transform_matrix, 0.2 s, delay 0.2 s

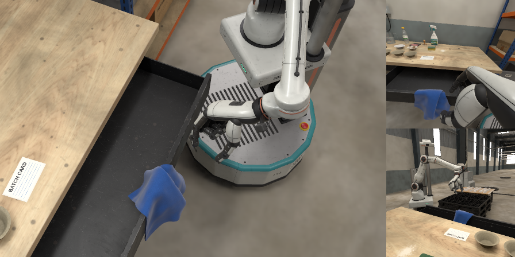R 499 443 1017, 42 25 -87, 51 -86 0, 36, tips 21 26 177, 21 106 178, 9 62 105, -14 57 93, -30 55 85. Camera 853 975 2239, -24 -43 -87, -92 40 6
matrix: 0.751 0.505 0.424 0.499 0.441 -0.863 0.247 0.443 0.491 0.002 -0.871 1.017; gripper: 0.036; thumb: 0.021 0.026 0.177; index: 0.021 0.106 0.178; middle: 0.009 0.062 0.105; ring: -0.014 0.057 0.093; little: -0.030 0.055 0.085

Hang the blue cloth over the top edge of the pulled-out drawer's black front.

matrix: 0.757 0.502 0.419 0.494 0.441 -0.865 0.240 0.435 0.483 0.004 -0.876 1.032; gripper: 0.037; index: 0.021 0.107 0.178; little: -0.029 0.055 0.085
